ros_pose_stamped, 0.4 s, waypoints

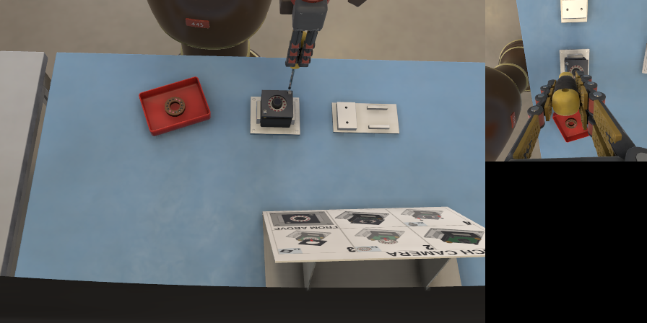R 390 250 242, 0 0 -100, 99 12 0, 30. Base. Camera 934 202 1029, -35 -3 -94, -13 99 1
pose: {position: {x: 0.3898, y: 0.2502, z: 0.2424}, orientation: {x: -0.662, y: -0.749, z: 0.001, w: 0.000}}
gripper: {position: 0.0302}
base: {forward: 0.0000, left: 0.0000, turn_left: 0.000}

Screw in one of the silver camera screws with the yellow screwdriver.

pose: {position: {x: 0.3923, y: 0.2512, z: 0.2427}, orientation: {x: -0.224, y: -0.975, z: 0.002, w: 0.000}}
gripper: {position: 0.0000}
base: {forward: -0.0001, left: 0.0000, turn_left: 0.000}
